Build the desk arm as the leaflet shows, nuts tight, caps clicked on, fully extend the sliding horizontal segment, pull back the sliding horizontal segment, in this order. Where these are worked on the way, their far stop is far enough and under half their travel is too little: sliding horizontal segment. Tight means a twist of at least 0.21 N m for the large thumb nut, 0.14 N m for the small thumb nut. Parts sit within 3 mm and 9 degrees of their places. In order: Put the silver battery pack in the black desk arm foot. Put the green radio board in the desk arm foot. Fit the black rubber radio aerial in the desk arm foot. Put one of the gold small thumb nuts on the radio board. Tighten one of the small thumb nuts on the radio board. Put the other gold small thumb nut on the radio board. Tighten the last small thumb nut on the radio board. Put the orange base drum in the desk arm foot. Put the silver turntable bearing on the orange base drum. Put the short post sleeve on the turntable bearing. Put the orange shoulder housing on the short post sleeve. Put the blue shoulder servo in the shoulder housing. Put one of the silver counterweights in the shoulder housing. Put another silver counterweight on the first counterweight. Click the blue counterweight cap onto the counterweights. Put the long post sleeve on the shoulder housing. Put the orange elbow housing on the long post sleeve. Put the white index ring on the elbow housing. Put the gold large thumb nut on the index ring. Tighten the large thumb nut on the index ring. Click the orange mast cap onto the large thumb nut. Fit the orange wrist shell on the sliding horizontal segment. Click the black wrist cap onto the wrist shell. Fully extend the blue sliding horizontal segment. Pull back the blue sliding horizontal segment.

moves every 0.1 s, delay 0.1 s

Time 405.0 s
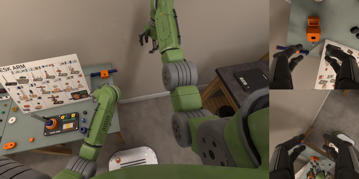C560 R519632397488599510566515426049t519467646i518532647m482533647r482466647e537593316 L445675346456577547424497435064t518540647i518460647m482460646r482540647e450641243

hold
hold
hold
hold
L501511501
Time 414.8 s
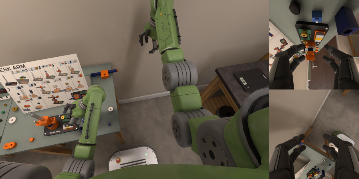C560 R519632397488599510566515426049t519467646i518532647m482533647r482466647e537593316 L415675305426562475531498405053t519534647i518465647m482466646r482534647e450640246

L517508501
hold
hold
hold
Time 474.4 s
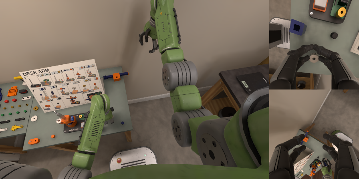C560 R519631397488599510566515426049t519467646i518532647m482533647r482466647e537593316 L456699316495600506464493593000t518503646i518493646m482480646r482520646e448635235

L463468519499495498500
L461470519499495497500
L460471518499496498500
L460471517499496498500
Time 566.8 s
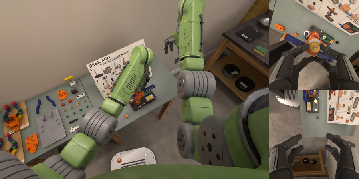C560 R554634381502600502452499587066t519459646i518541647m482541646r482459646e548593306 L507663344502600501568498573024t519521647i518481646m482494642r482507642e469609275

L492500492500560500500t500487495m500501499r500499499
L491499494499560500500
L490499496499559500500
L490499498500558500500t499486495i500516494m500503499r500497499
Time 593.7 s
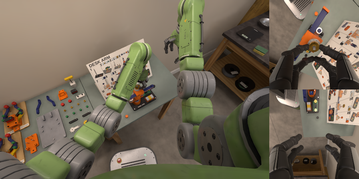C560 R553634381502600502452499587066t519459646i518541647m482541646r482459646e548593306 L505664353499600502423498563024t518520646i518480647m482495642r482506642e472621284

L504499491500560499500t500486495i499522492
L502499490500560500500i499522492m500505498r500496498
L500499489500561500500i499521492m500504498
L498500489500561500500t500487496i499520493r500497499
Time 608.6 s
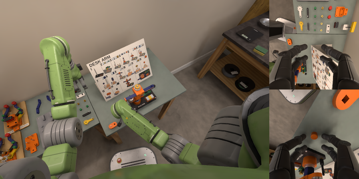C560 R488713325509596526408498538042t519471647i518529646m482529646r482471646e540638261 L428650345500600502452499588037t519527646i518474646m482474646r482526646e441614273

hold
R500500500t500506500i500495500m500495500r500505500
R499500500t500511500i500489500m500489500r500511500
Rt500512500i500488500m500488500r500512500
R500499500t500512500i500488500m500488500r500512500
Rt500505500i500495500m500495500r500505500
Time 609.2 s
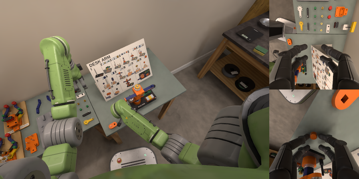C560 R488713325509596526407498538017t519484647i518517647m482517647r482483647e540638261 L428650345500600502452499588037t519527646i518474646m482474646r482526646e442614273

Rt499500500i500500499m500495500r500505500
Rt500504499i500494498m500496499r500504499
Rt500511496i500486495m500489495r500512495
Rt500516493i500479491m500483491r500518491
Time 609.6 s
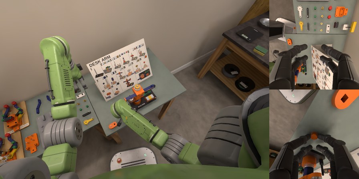C560 R488713325509596526408498538014t519486647i518516646m482510645r482490645e540638261 L428650345500600502452499588037t519527646i518474646m482474646r482526646e441614273

Rt500516493i500477490m500484492r500516492
R499499499t500516493i500477490
R490496499498500500500m500488495
R479491501496500499500
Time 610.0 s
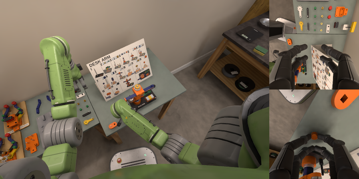C560 R486712325509596525408499538013t519487646i518516646m482506643r482495643e539638262 L427650345500600502452499588037t519527646i518474646m482474646r482526646e441614273

R470485512495500499500
R468482523496500500500
R469479531 L500500500
R473476534
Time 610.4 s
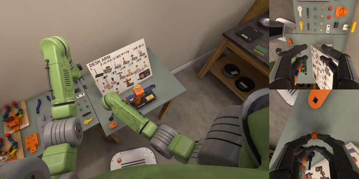C560 R474706333510597520407501538012t519487647i518515646m482506643r482495643e526634272 L428650345500600502452499588037t519527646i518474646m482474646r482526646e442614273

R483469534
R494462531501500501500
R507457524502500501500
R515454519
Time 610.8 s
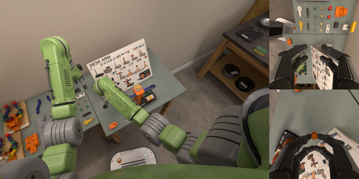C560 R470691345509597521407500538013t519487647i518515646m482506643r482495643e521628280 L428651345500600502452499588037t519527646i518474646m482474646r482526646e442614272

R522454516502500500500
R525454517502501499500
R527458516502501498500
R528461516502500498500
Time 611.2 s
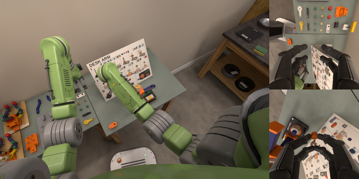C560 R479673353509597524408499538013t519487647i518515646m482506643r482495643e523624282 L428650345500600502452499588037t519527646i518474646m482474646r482526646e441614273

R532463514
R535462512501500498500
R539467503
R542475493501501499500
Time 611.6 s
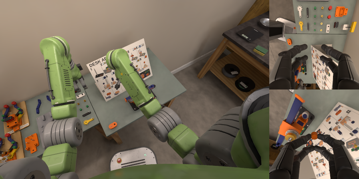C560 R493658357510596525407500538013t519487647i518515646m482506643r482495643e528620281 L428651345500600502452499588037t519527646i518474646m482474646r482526646e442614272

R538484485501501500500
R529492483500500501500
R516497488
hold
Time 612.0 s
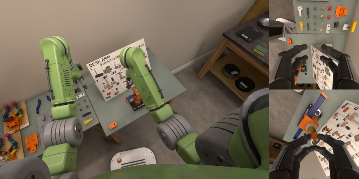C560 R504654353508596526407498538013t519487647i518515646m482506643r482495643e535620275 L427650345500600502452499588037t519527646i518474646m482474646r482526646e441614273

Re500493499 Le500501501
hold
hold
hold
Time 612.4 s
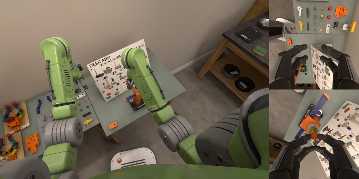C560 R504655352509596525408499538013t519487647i518515646m482506643r482495643e535619274 L428652345500600502452499588037t519527646i518474646m482474646r482526646e442615272

hold
hold
hold
hold
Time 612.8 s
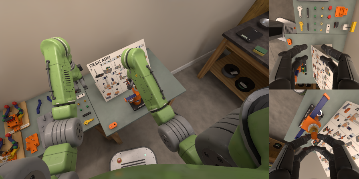C560 R504655352509596526408499538013t519487647i518515646m482506643r482495643e535619274 L427651345500600502452498588037t519527646i518474646m482474646r482526646e441615273

hold
R501502499
R502505498499500499500
R502506498
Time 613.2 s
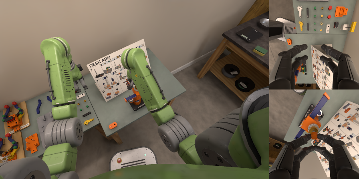C560 R505656352510596525408499538013t519487647i518515646m482506643r482495643e535620274 L428651345500600502452499588037t519527646i518474646m482474646r482526646e441615272

R500504499
R500504500
R500504499
R500504499
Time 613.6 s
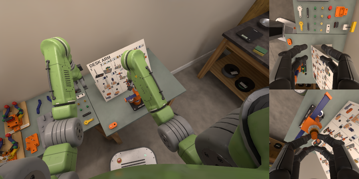C560 R505658352510596525408500538013t519487647i518515646m482506643r482495643e535620274 L428651345500600502452499588037t519527646i518474646m482474646r482526646e441615273

R500504499
hold
hold
hold
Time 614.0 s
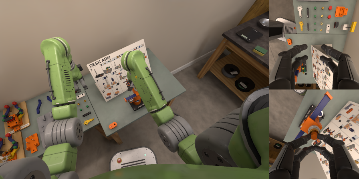C560 R505659353510596525408500538013t518487647i518515646m482506643r482495643e535621274 L427651345500600502452498588037t519527646i518474646m482474646r482526646e441615273

Rt500518492i499475489m500485493r500515493
Rt500525487i499466481m500476486r500524486
Rt500526486i499465480m500476485r500525485
R501504499t500525486i499465480r500524485
R501505499i499466482m500477486
R501507499t500524487i499466482
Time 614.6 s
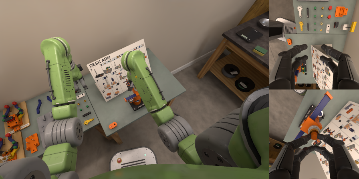C560 R505659353510596525408500538012t518487646i518515646m482505643r482495643e535621274 L427651345500600502452499588037t519527646i518474646m482474646r482526646e441615273

R501509499t500525487i499465481m500476485
R501510499t500526486i499464480m500475484r500525484
R500511499i499464480
R500513499i499464479r500526483
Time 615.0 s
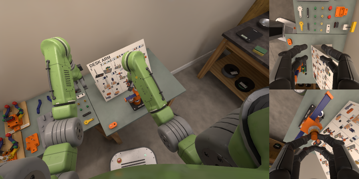C560 R505660353509596525407499538012t518487646i518514646m482505643r482495643e535622275 L427651346500600502452498588037t519527646i518474646m482474646r482526646e441616274

R500515499i500463479m500474483
R501515499t500528485i500463478m500473482r500527482
R501513499t500529484i500462478m500472481r500528481
R501506498t501531483i500461477m500471480r500530480
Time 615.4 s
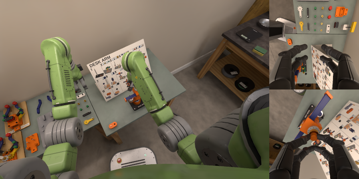C560 R504660354509596525408499538011t518486646i518513644m482505643r482495643e535622275 L427651346500600502452498588037t519527646i518474646m482474646r482526646e441616274

R501499498t501531482i500461476m500470479r500530479
R501498498
hold
hold
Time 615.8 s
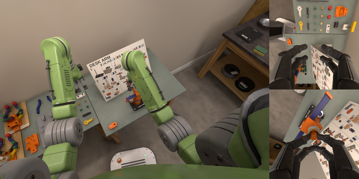C560 R505659352510597524408500538012t519486646i518514645m482505643r482495643e535621273 L427651345500600502452499588037t519527646i518474646m482474646r482526646e441615272

Rt500530483i500461476m500471480r500529480
Rt500525487i500467482m500476485r500524485
Rt500510496i500486495m500490495r500510495
R501499499t500499500i500499500m500500501r500500501
Rt500499500i500501500m500501500r500499500
Rt500498500i500501500m500501500r500499500
Ri500501499m500501499r500499499
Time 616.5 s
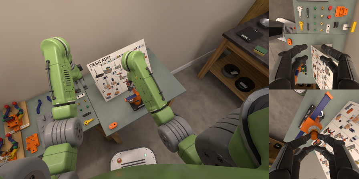C560 R505659352510596525408500538017t518483647i518517646m482508644r482493644e535621274 L428651345500600502452499588037t519527646i518474646m482474646r482526646e442615273

Rt500495500i500504500m500506500r500494500
Rt500490500i500512500m500515502r500485502
Rt500486500i500517501m500521503r500479503
Rt500488500m500519502r500481502
Ri500506500r500487501
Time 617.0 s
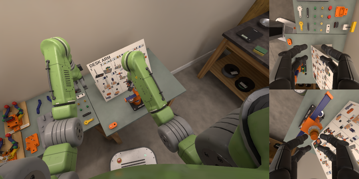C560 R505659352510596525408500538043t518471647i518530646m482524646r482476646e535621274 L427651345500600502452499588037t519527646i518474646m482474646r482526646e441615273

Ri500502500m500506500
Rm500503500
hold
Rr500499500
hold
R500499499
hold
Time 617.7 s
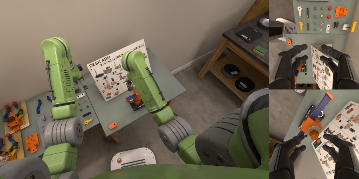C560 R505659352510596525408500538051t518466647i518533646m482533646r482467646e535621274 L428651345500600502452499588037t519527646i518474646m482474646r482526646e441615273

R500498498
R496496489
R490494478500499500500
R481492466498491499500
R473493459496481497500
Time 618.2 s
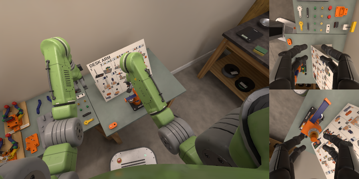C560 R502657347510596525407500537051t518466647i518533646m482533646r482467646e536621270 L428651345500600502452499588037t519527646i518474646m482474646r482526646e441615272

R467495457494469494500
R464498459493461493500
R465504462492456494500
R468510466491455494500
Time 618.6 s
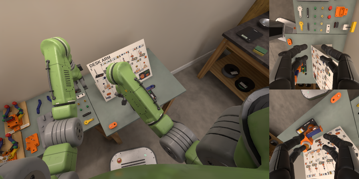C560 R488656330507597521401509492051t518466647i518533646m482533646r482467646e535617266 L427651345500600502452499588037t519527646i518474646m482474646r482526646e441615273

R473518470492455495500
R476523474492455496500
R481529478492455496500
R484533482493455497500
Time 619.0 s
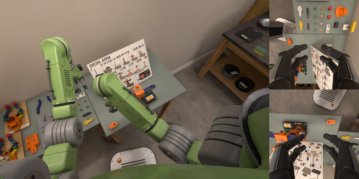C560 R477664318504599513426512433051t518466647i518533646m482533646r482467646e534618265 L428651345500600502452499588037t519527646i518474646m482474646r482526646e442615273

R487537484494455498500
R489540486494454499500
R488542486494454500500
R487545486495455501500
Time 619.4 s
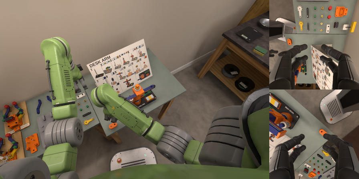C560 R471679312502600506482506402051t518466647i518533646m482533646r482467646e533622265 L428651345500600502452499588037t519527646i518474646m482474646r482526646e442615273

R486546486496458501500
R487545486496461502500
R488539488497469502500
R491531491498479502500
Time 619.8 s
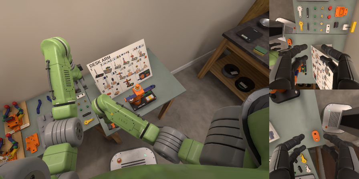C560 R465698306500600499539499408051t518466647i518533646m482533646r482467646e530626266 L428651345500600502452499588037t519527646i518474646m482474646r482526646e442615273

R495518495499489502500
hold
hold
hold
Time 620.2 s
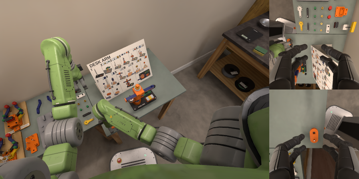C560 R463705305499600498552498415051t518466647i518533646m482533646r482467646e529628266 L428651345500600502452499588037t519527646i518474646m482474646r482526646e442615273

hold
hold
hold
R503511500501499499500
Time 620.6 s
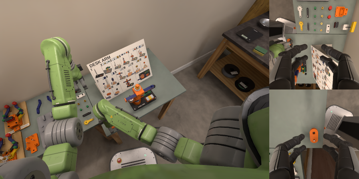C560 R463705305499600498552499414051t518466647i518533646m482533646r482467646e529628266 L428651345500600502452499588037t519527646i518474646m482474646r482526646e442615273

R505521500
R504525499
R502521500
R501513499
